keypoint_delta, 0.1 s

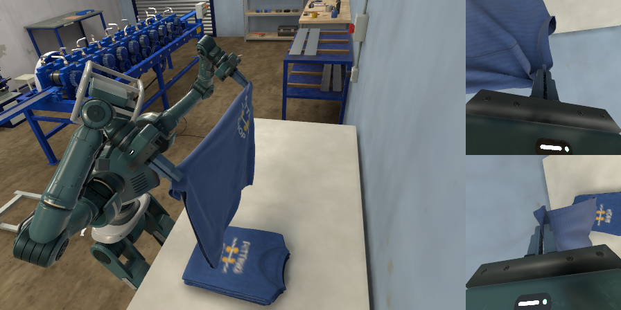R -159 424 522, 68 71 -19, -68 70 19, 5. L 19 465 1127, 68 70 -20, 49 -23 84, 3. Base. Camera 1817, -4 58 81, 100 7 0

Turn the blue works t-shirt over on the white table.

R500500500496503501503496499 L500500500498501497502499504 B500500500
